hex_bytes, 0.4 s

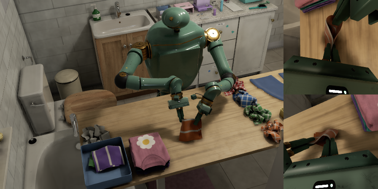R 144 1142 1207, 15 81 -57, -98 5 -18, 2. L 221 1162 1200, -47 80 -37, 0 41 91, 4. Base. Camera 1243, -4 62 79, 100 7 0

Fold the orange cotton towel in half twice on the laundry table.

7E27F87F97F881F7F6F578048227FD8097F9809F44800800800
